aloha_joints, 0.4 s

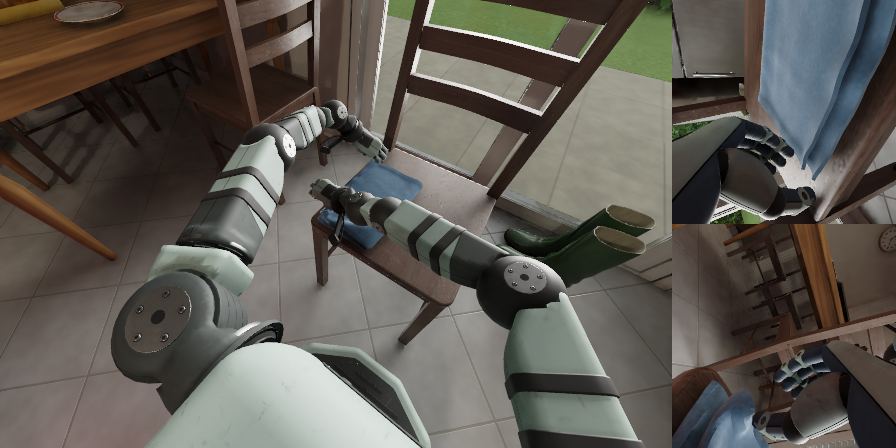R joints 89 -23 69 60 13 7 -97, 458 341 511, 35 31 -88, 1 94 34, 34, tips 12 16 105, 18 63 105, 3 63 105, -10 63 103. L joints 96 30 19 33 -32 -46 -104, 695 333 507, 56 11 -82, -5 99 9, 34, tips 13 -16 105, 17 -63 105, 3 -63 105, -11 -63 102. Torso joints 327. Camera 113 45 1049, 46 34 -82, 59 -81 0
[1.669, 0.520, 0.329, 0.580, -0.557, -0.802, -1.818, 0.42, 0.013, -0.016, 0.105, 0.017, -0.063, 0.105, 0.003, -0.063, 0.105, -0.011, -0.063, 0.102, 1.551, -0.401, 1.196, 1.040, 0.230, 0.120, -1.696, 0.42, 0.012, 0.016, 0.105, 0.018, 0.063, 0.105, 0.003, 0.063, 0.105, -0.010, 0.063, 0.103, 0.327]

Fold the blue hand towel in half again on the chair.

[1.758, 0.529, 0.285, 0.629, -0.566, -0.822, -1.786, 0.42, 0.013, -0.016, 0.105, 0.017, -0.063, 0.105, 0.003, -0.063, 0.105, -0.011, -0.062, 0.102, 1.624, -0.393, 1.238, 1.072, 0.272, 0.112, -1.651, 0.42, 0.013, 0.015, 0.105, 0.018, 0.063, 0.105, 0.003, 0.063, 0.105, -0.010, 0.063, 0.103, 0.327]
